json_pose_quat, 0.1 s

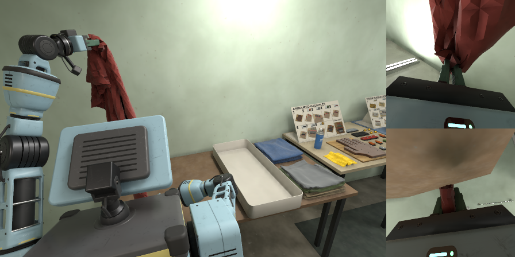R 524 33 81, 27 80 -54, -95 32 0, 18. L 538 54 958, 85 -53 5, 53 85 0, 8. Base. Camera -312 -165 906, 91 -14 -40, -19 -98 -9
{"right": {"position": [0.524, 0.033, 0.081], "rotation": [0.390, -0.511, 0.713, 0.280], "gripper": 0.018}, "left": {"position": [0.538, 0.054, 0.958], "rotation": [0.697, 0.191, 0.662, -0.200], "gripper": 0.008}, "base": [0.000, 0.000, 0.000]}

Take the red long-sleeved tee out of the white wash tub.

{"right": {"position": [0.524, 0.033, 0.082], "gripper": 0.009}, "left": {"rotation": [0.698, 0.191, 0.661, -0.200], "gripper": 0.007}}
